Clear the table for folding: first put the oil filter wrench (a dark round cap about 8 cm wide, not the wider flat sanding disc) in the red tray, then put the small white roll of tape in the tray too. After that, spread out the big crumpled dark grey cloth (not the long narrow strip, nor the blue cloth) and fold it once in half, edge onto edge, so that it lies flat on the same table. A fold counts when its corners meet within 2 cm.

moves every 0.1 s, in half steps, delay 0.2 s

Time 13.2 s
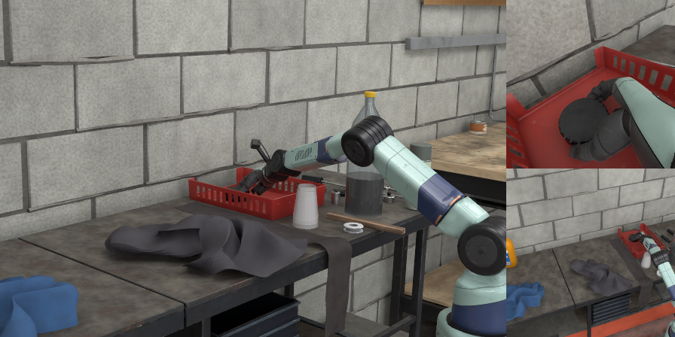C512 R492645833430570513513495599077t518500624i524593626m507592625r490542556l478542551e573581721

Rt498493500i500508500r500497503l501498505
Rt498497500i500504500m499505500r500498506l500499503
Rr500499504l501498503
Rl501498503
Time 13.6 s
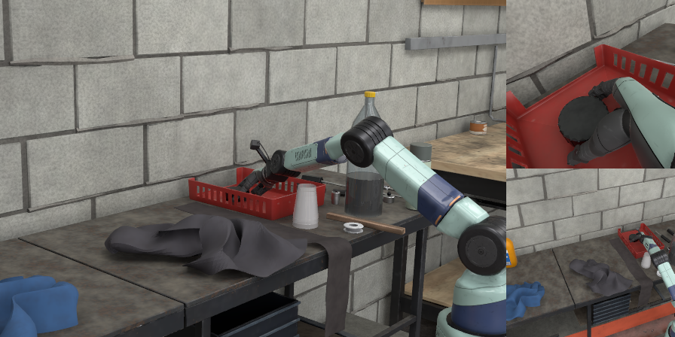C512 R492646833430570513513496599095t516492624i524602625m507601626r490540559l478540554e573582721

Rr500500502
Rr500500502l500500502
Rr500500502l500500502
Rr500500502
Rr500500502l500500501
R500496500t500503500i500495500m500496500l500501501
R503468497
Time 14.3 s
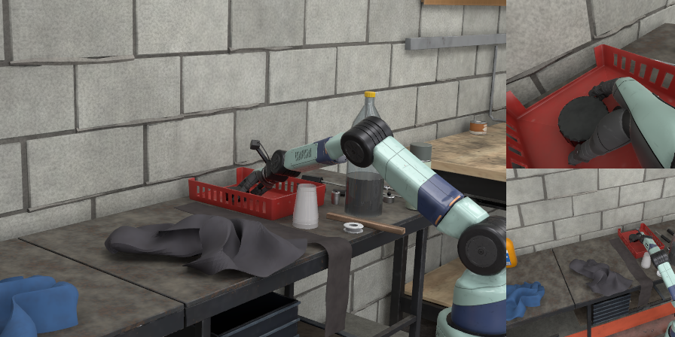C512 R492646833430570513513496599093t515493625i524601625m506601626r490540565l479538559e573582721

R506434496t500503500i500496500m500496500
R510404491t499503500i500498500m500496500
R515394488t500504501m500498500
R523398478500496494500t500517501i499491501m500492500r500501498l500500498
R532408469500490487500t500503500i500498500m500498500r499500500l501500500
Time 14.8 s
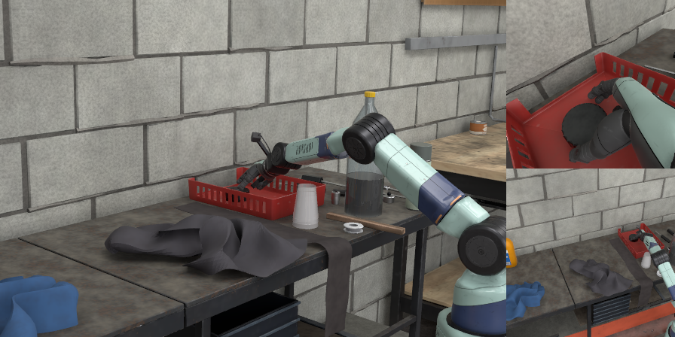C512 R493638832430570513513495599084t515497625i524596626m506596626r490540566l479539560e574579719

R546426453502482477500t500514500i499493500m500492499r500500498l500500498e541434463
R557440440502476471500t500492498i500504499m500503499r500500501l500500501e550430460
R566452428501470466500t500492499m500504500r500500501e554428455
R569456425500470464500e558432455
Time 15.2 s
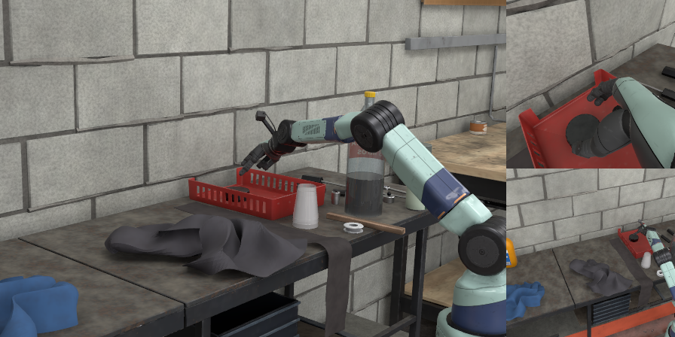C512 R499622826435575509507494600064t515510626i523589626m506589625r490540564l479539558e581567712

R572458423501468462500e558436455
R573460424501470462500
R579464422501468462500
R584468417500468464500
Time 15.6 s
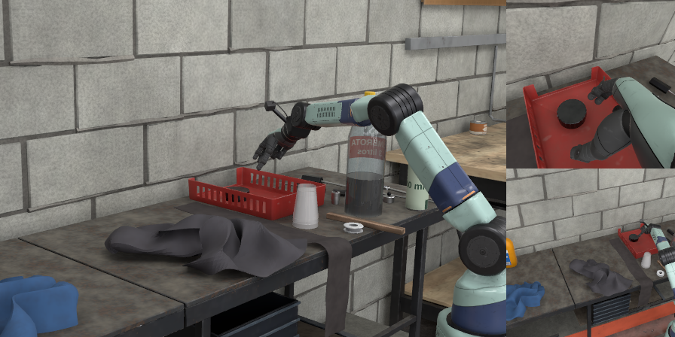C512 R509616816448585501492494599080t515499625i523594625m506594625r490540566l478539560e588558706

R593476412504468465500
R601482406506468466500
R609488403509466467500
R613492402509464469500
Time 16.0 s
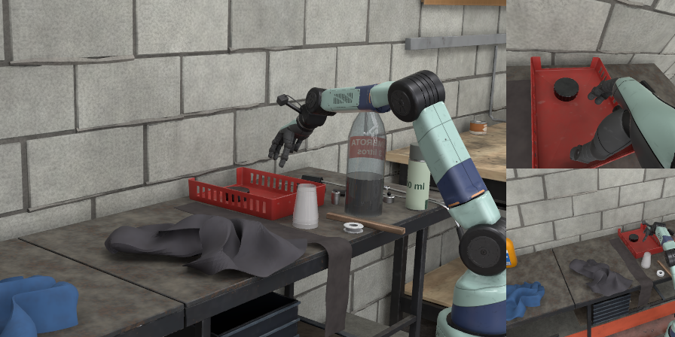C512 R523611802466594495474496596080t515499625i523594625m506595625r490540566l478539560e598549698

R618496402509464469500
R619500402509466469500
R620508400507470475500
R620516400507474481500
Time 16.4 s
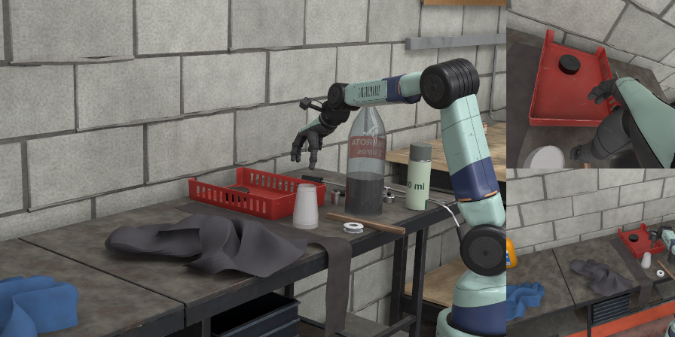C512 R544609785486599495453498588080t515499625i523594625m506595625r490540566l478539560e619539684

R614530405505478487500
R603542413505482491500
R579554432503486492500
R557562452
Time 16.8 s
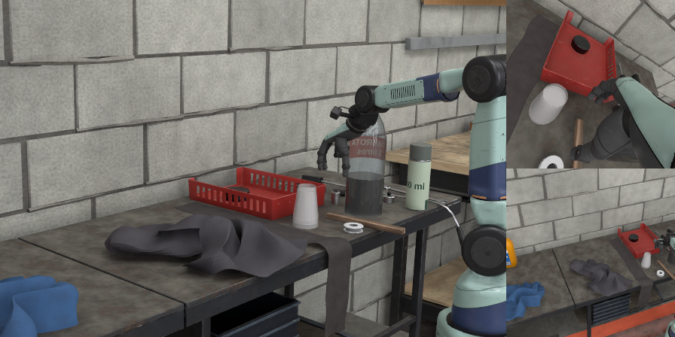C512 R561611771496600498442499581080t515499625i523594625m506595625r490540566l478539560e636536676

R533574473
R520582486
R509590493500500500500
R504594495
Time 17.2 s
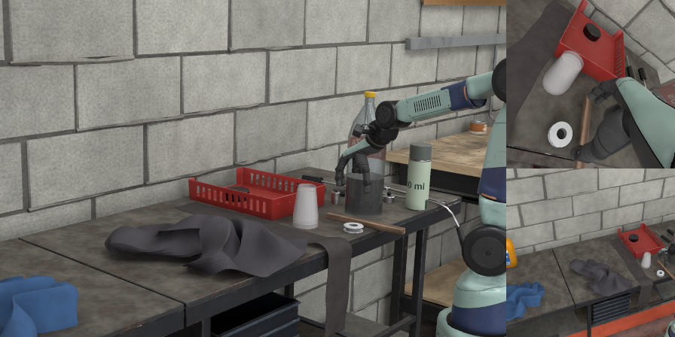C512 R572621762499600499437500578080t515499625i523594625m506595625r490540566l478539560e648537672

R501590498
R500580500
R500554500
hold
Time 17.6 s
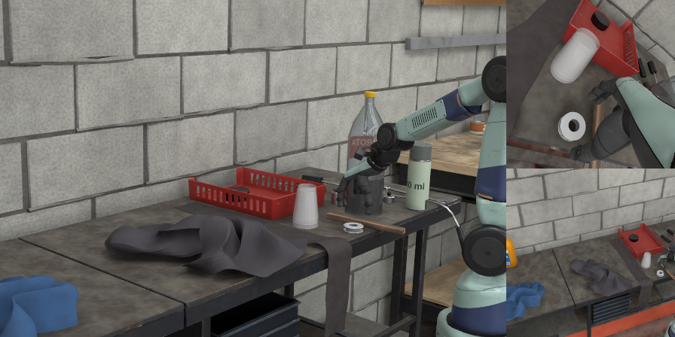C512 R573637761499600499437500577080t515499625i523594625m506595625r490540566l478539560e639536675

hold
R500502500
hold
hold
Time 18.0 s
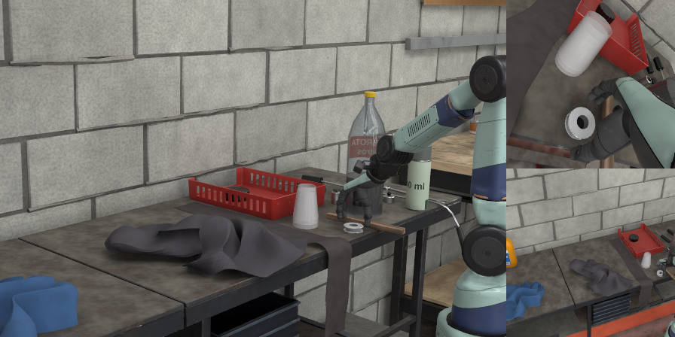C512 R573642760499600499437500578080t515499625i523594625m506595625r490540566l478539560e637536676

R501508503
R501518504503498499500
R501526504
R499530502
R500524500
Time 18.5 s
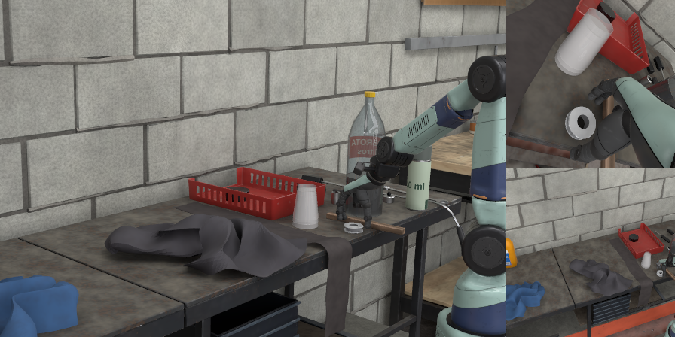C512 R573644761500600500437500577080t515499625i523594625m506595625r490540566l478539560e636536676

hold
hold
hold
hold
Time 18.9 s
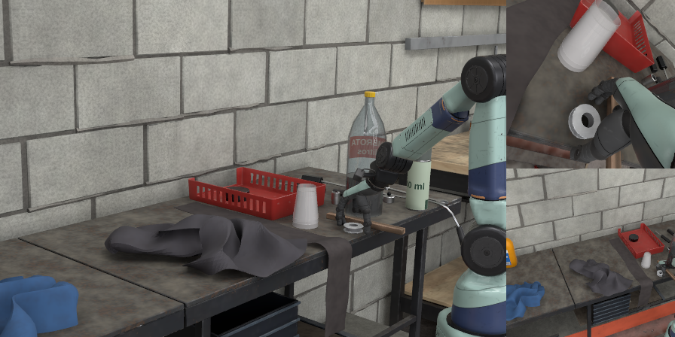C512 R573647761500600500436500577080t515499625i523594625m506595625r490540566l478539560e633537678

Rt500505500i500493500m500494500
Rt500511500i500487500m500488500
Rt500511500i500487500m500488500
Rt500510500i500488500m500488500
Rt500510500i500490500m500488500
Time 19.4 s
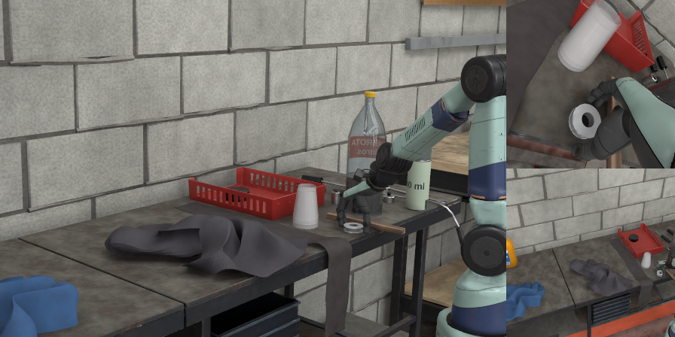C512 R573647761500600500436500577064t515506625i523584625m506586625r490540566l478539560e633537678

Rt500510500i500495500m500495500
Rt500497500i500501500m500495500
Rt500505499i500496499m500497499l500500499
Rt501514498i499491499m500493498r500500497l500500497
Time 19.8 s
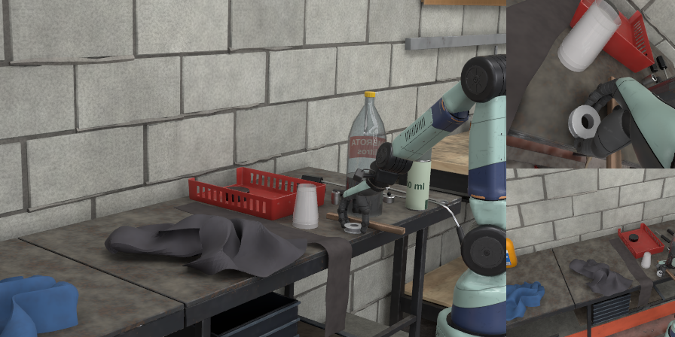C512 R573647761500600500436500577049t515513625i524577626m506576626r490540566l478539560e633537678

Rt502523496i499489498m500491497l501500497
Rr500500497
Rt502523496i499487498m500489497r500500497l501501498
Rl501501498
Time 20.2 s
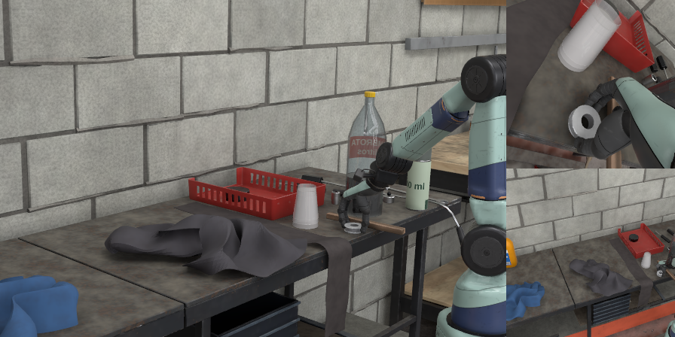C512 R573647761500600500436500577046t515514624i524576625m506574625r490540563l479539557e633537678

Rr500500497l500500498
Rr500500497l500500498
hold
Rr500501497l500501498
R500482500
R498450499
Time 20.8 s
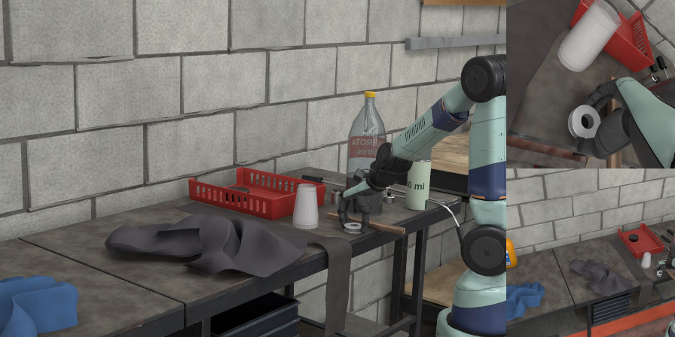C512 R573647761500600500436500577046t515514624i524575625m506574625r490540558l479540553e633537678

R500414500r500501499l500501499
R500388500
R501374503
R501368503r499502499
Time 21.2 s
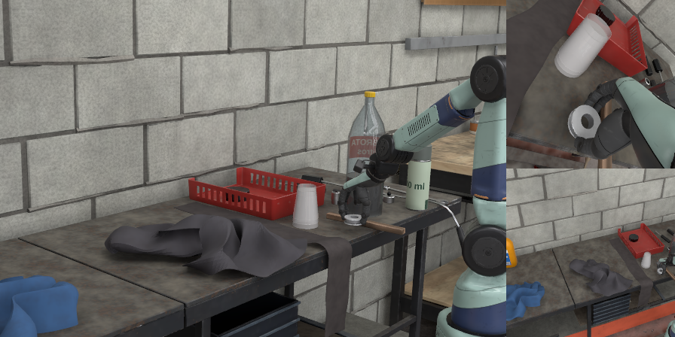C512 R573637761500600500436499577046t515514624i524575625m506574625r490541557l478542551e641536675

R496372505
R490382511
R474402525
R455422543
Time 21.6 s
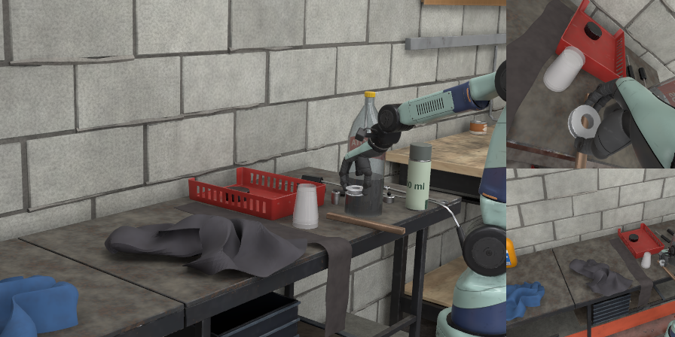C512 R572616762500600501436499577046t515514624i524575625m506574625r490543556l478542551e651537671

R433446563498502499500
R413470584
R400486598
R392498606
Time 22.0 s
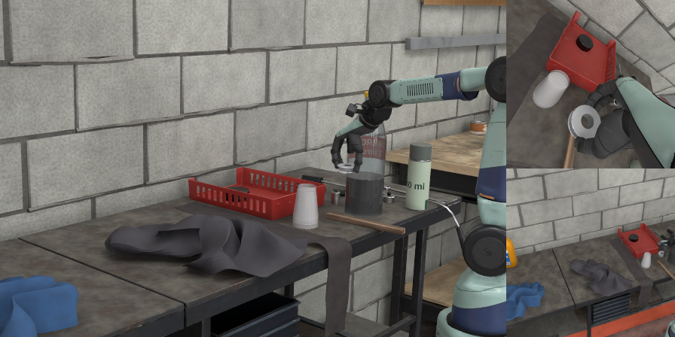C512 R565606769500600500437500577046t515514624i524575625m506574625r490543556l478542551e644536673

R389502609
R387504611502502501500
R387504611
R387504611
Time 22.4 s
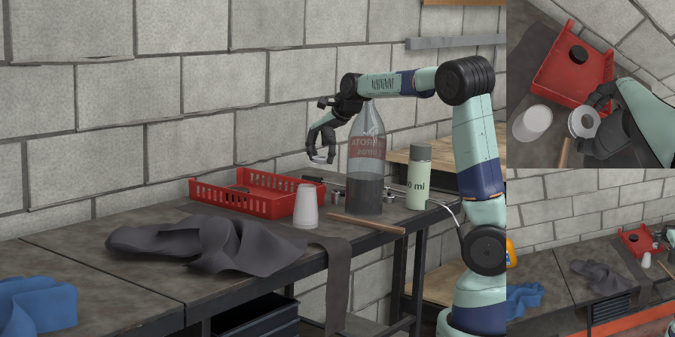C512 R548605785501600499437501578046t515514624i524575625m506574625r490543556l478542551e619539683

R390506607
R393512604501502503500
R405522594
R422538576
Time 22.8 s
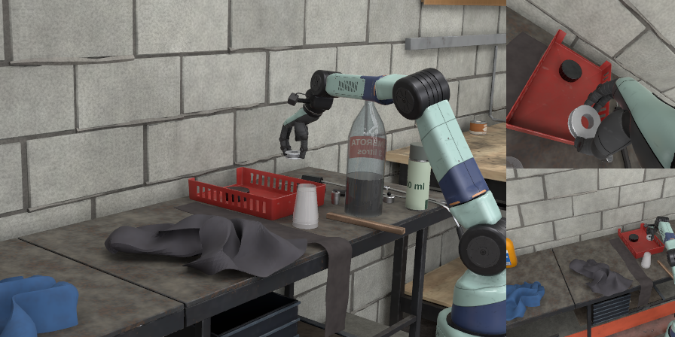C512 R528606805501600500438501578046t515514624i524575625m506574625r490543556l478542551e595552703

R444554557
R461568537
R477582524
R489592513
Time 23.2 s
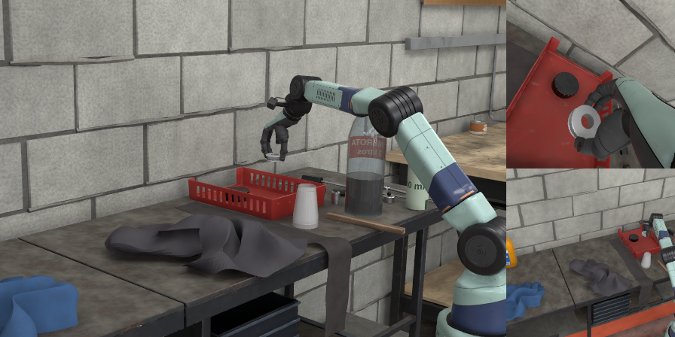C512 R518612815500600500438500579046t515514624i524575625m506574625r490543556l478542551e588561713

R496602505
R497606501
R500604500
R500596500
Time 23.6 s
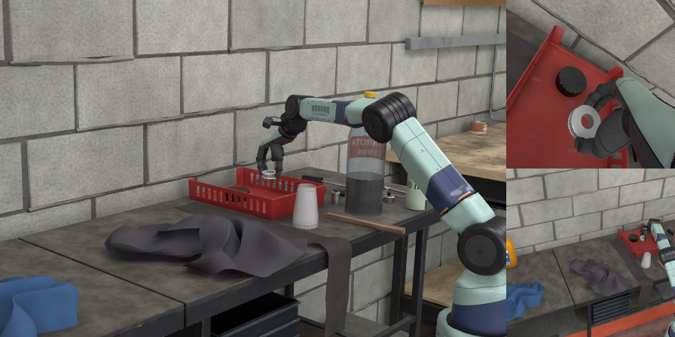C512 R516627817500600500438500579046t515514624i524575625m506574625r490543556l478542551e584566716

R500582500
R500566500
R502544501
R500524500
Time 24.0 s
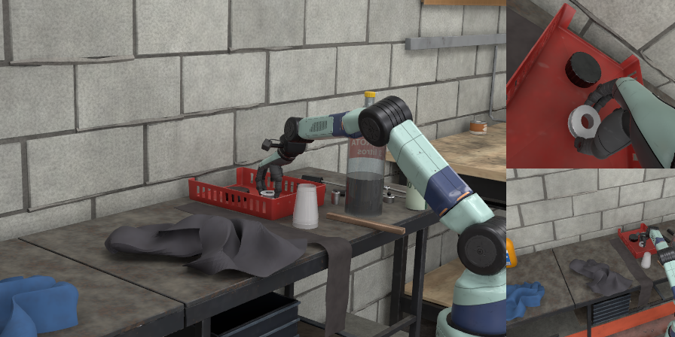C512 R516642817500600500438500579046t515514624i524575625m506574625r490543556l478542551e583568717

hold
hold
hold
hold
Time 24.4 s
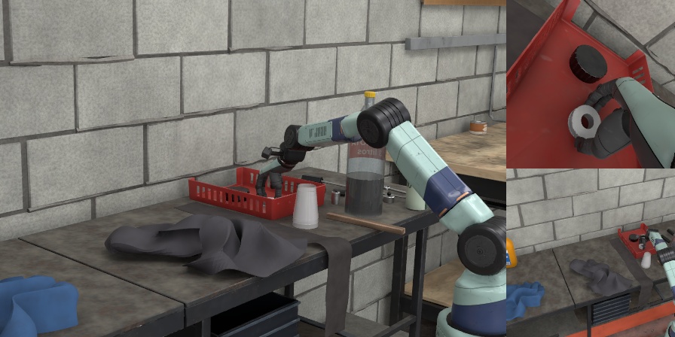C512 R516646817500600500438500579046t515514624i524575625m506574625r490543556l478542551e582569718

Rt501512499i499493499m500495499
Rt501500500i500499500m500499500
Rt500498500i500502500m500502500
Rt500496500i500504500m500504500
Rt500494500i500510500m500511500r500499502l500499501
Rr501497503l501498505
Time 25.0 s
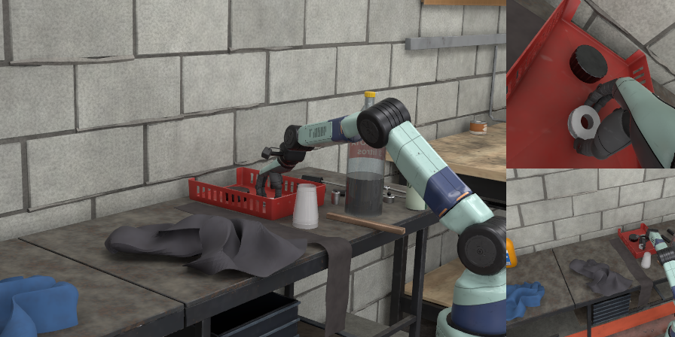C512 R516646817500600500438500579050t515511624i524577626m506576625r490543556l478542551e582569718

Rt500499500i500505500m500506500r500499505l500499503
Rt500502500m500501500r500499503l501498503
Rr500500502l501498503
Rr500500502
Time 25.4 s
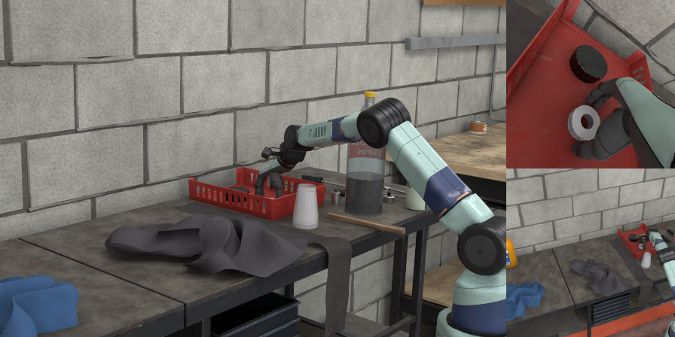C512 R516646817500600500438500579064t515506625i524585626m506585625r490541559l478540555e582569718

Rr500500502l500500502
Rr500500502
Rr500500502l500500501
Rr500500502l501500502
R500494500t500498500i500502500m500503500r500500502
R500468500r500500502
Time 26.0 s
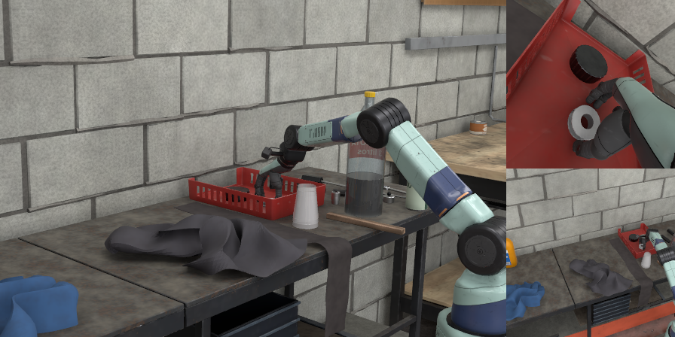C512 R516646817500600500438500579062t515508625i524585626m506585625r490541564l478538558e582569718

R501436498m500502500
R496408492
R491396482
R479396458499494497500
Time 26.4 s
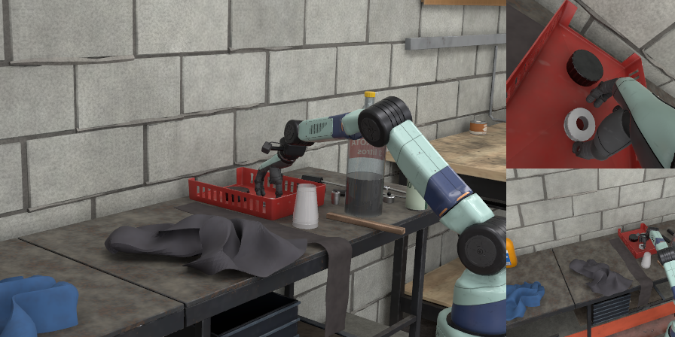C512 R516640817500600500438500579065t515507625i524587626m506587625r490541566l479539560e582568717

R465400432495488496500e501476460
R452406409494482494500
R444410393494480494500
R441416384494480494500
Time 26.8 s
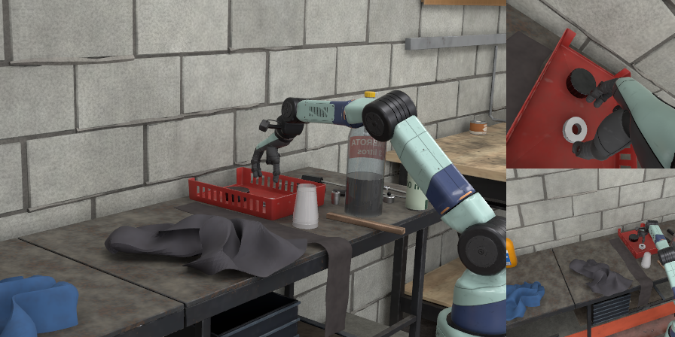C512 R512624810501600499435501576066t515507625i524587626m506587625r490541566l479539560e584564713

R439422379494480494500
R440432375492482493500
R442442371493482491500
R444456366491484488500
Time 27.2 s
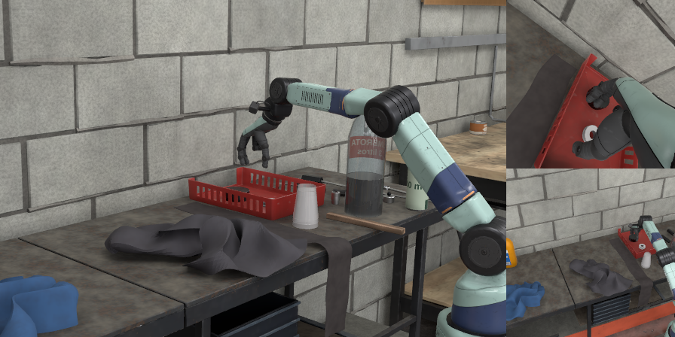C512 R503611792505600496428506569066t515507625i524587626m506587625r490541566l479539560e584560705

R445468362492484487500
R444480357490486486500
R446488354490486486500
R446494352490486486500
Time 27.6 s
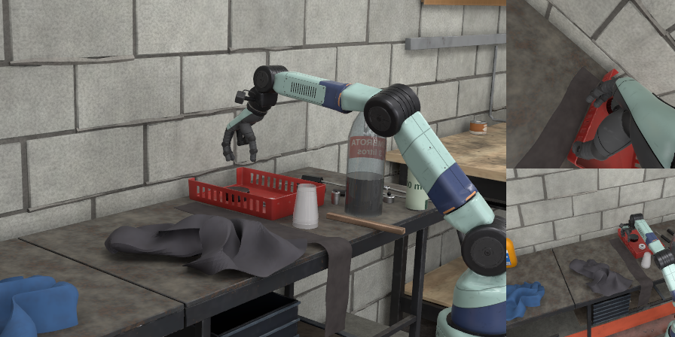C512 R494603770511599493422513561066t515507625i524587626m506587625r490541566l479539560e583559697

R448496352490486486500
R448496352490486486500
R448496352490486486500
R447496350490486486500
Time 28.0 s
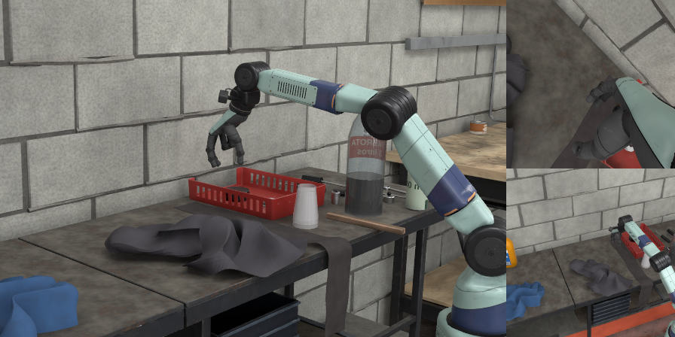C512 R484602743520597488419523553066t515507625i524587626m506587625r490541566l479539560e579560688

R447498350490486486500
R451508351490486486500
R454518354490488486500
R461534359490488486500
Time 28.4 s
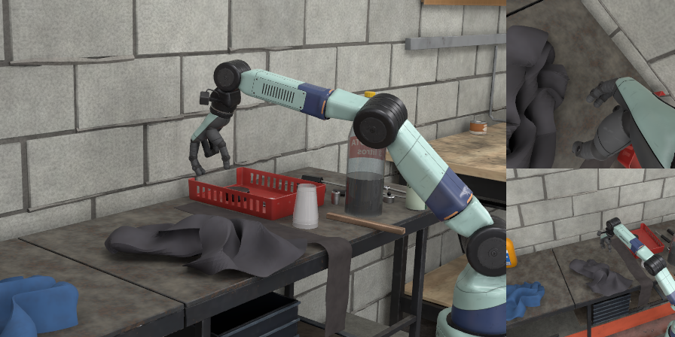C512 R476602719529595485417532546066t515507625i524587626m506587625r490541566l479539560e573564683

R465552365491488484500
R472570369493488485500
R478582378493490485500
R489584399493492489500e487518447
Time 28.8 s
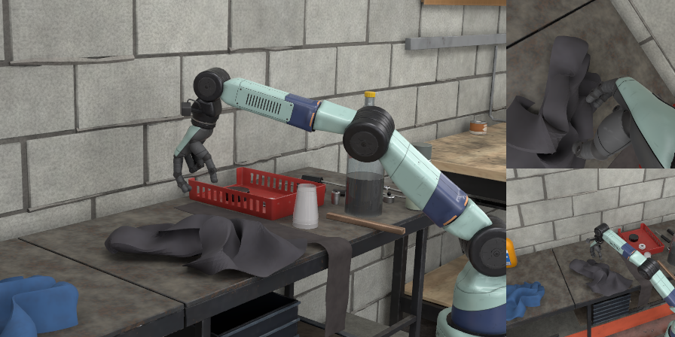C512 R470608697538591483417541538066t515507625i524587626m506587625r490541566l479539560e566571677

R499584425e500502451
R511580451497498497500
R520580469
R524576481
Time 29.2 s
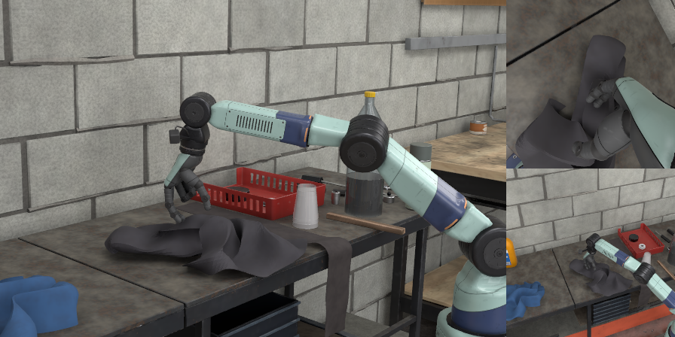C512 R469620684543589482418546534066t515507625i524587626m506587625r490541566l479539560e564574671

R524568487
R517548493
hold
hold
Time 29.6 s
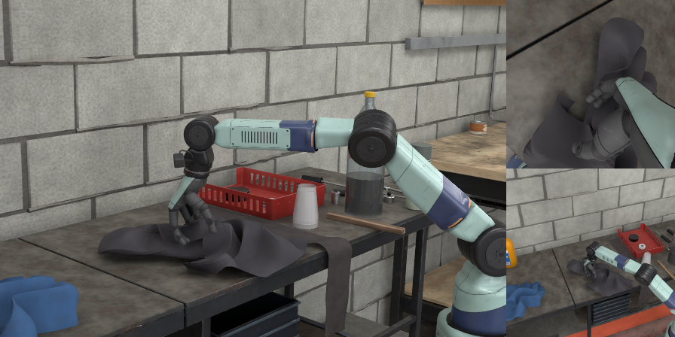C512 R473632680543588482418547534066t515507625i524587626m506587625r490541566l479539560e568570666

hold
hold
hold
hold
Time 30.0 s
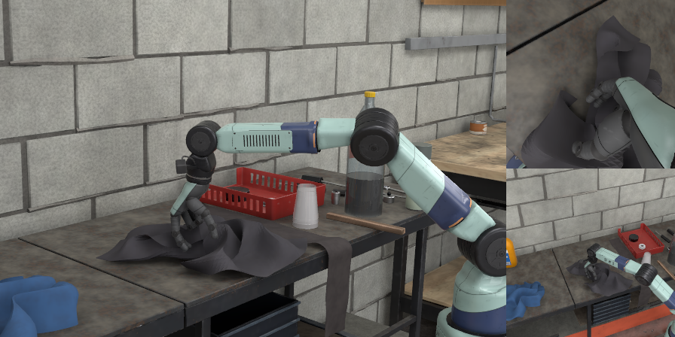C512 R474634680543588482418547534066t515507625i524587626m506587625r490541566l479539560e569569665

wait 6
R504512495
R509522493
R514532490
R516534491
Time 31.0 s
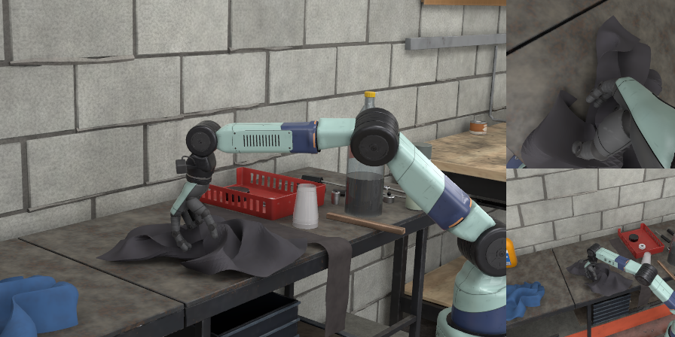C512 R474634680543588482418547534066t515507625i524587626m506587625r490541566l479539560e569569665

R518534491501498498500
R516532491l500501500
R513526492
R506516494500500500500
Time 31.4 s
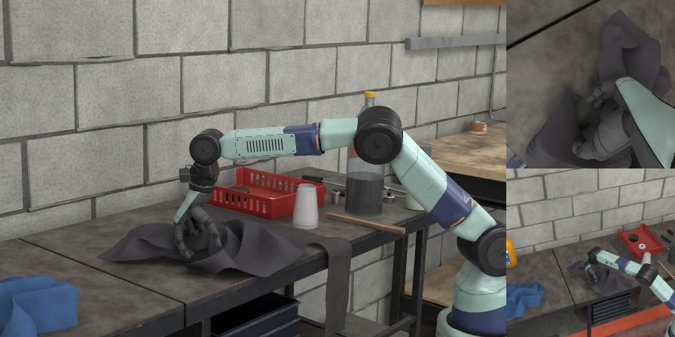C512 R476639679543588482418547534066t515507625i524587626m506587625r490541566l479539560e571567663

R503506499t499500500
Rl500500499
hold
hold
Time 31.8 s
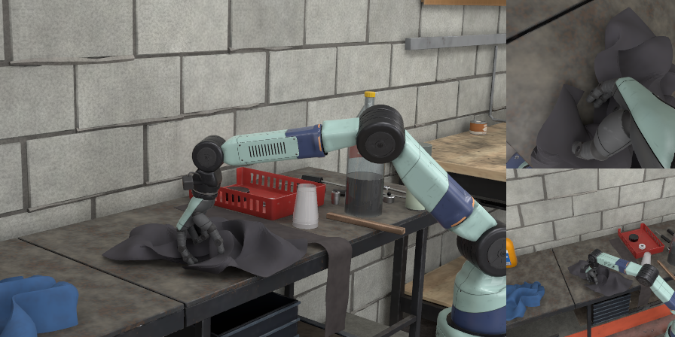C512 R477642677543588483418547534066t516506625i524587626m506587626r490541566l479539560e571566662

Rt499505500i500496500m500495500
hold
Ri500496500m500495500
Rt500504500i500496500m500495500
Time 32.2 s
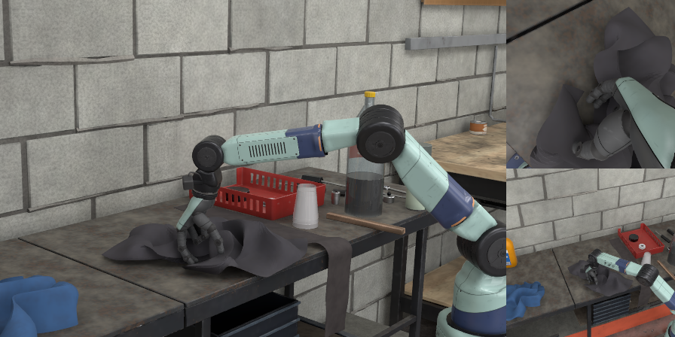C512 R477642678543588483418547534062t515508625i524585626m506584626r490541566l479539559e571566662

Rt500504500i500495500m500495500
Rt500504500i500495500m500495500l500500501
Rt500504500i500495500m500494500
Rt499504500i500494500m500495500
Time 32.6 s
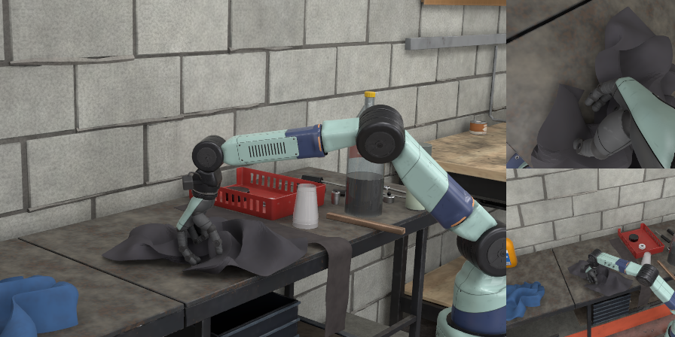C512 R477642678544588483418547534052t515512625i524580626m506578626r490541566l479539559e571567663

Rt499504500i500494500m500494500
Rt499505500i500494500m500494500
Rt500505500i500494500m500494500
Rt500505500i500494500m500494500
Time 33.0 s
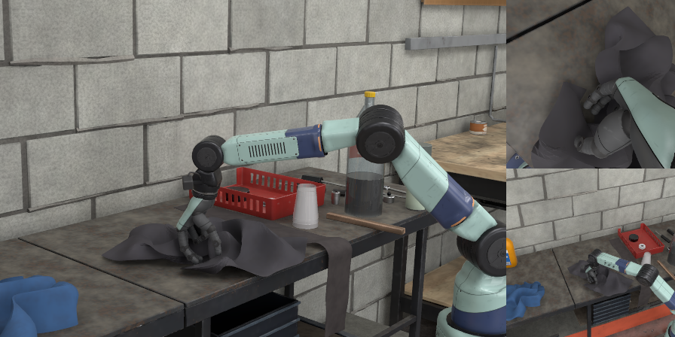C512 R477642678544588482418547534041t515515625i524572626m506570626r490541566l478539560e571567663

Rt500506500i500493500m500494500
Rt500506500i499493500m500494500
Rt499507500i499493500m500494500
Rt499507499i500493499m500494499
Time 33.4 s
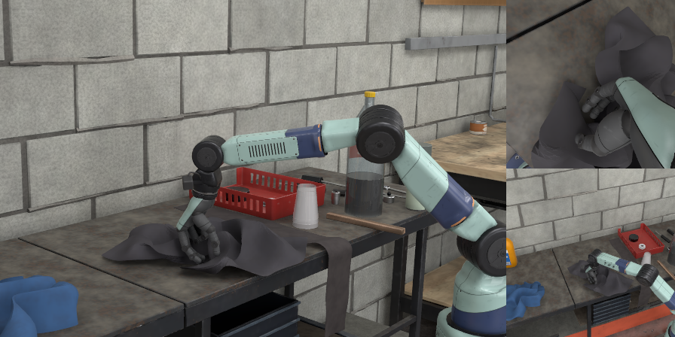C512 R477642678544588482418547534030t516520625i524565626m506563626r490541566l478539560e571567663

Rt499507499i500493499m500494499
Rt500507500i500494500m500494500
Rt500505500i500495500m500495500
Rt500505500i500495500m500495500
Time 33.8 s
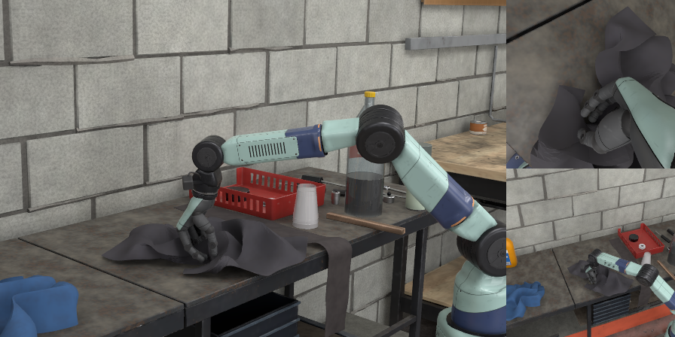C512 R477642678544588483418547534014t515527624i524557625m506556625r490541566l478539560e571567663

Rt500506500i500494500m500494500
Rt500506500i500495499m500495500
Rt500506500i500495499m500496500
Rt500507499
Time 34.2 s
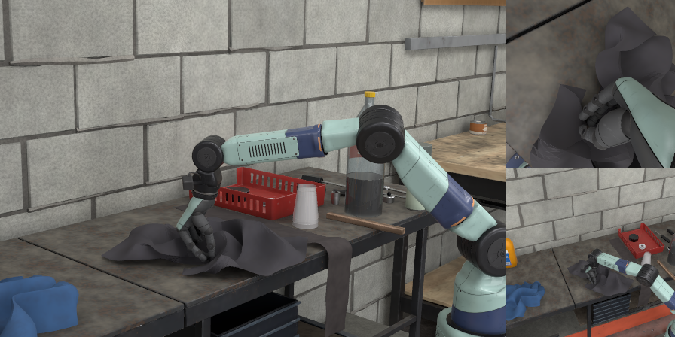C512 R477642678544588483418547534000t515534625i524549625m506549626r490541566l478539560e571567663

Rt500507500
Rt500507500
Rt499508499
Rt500509499
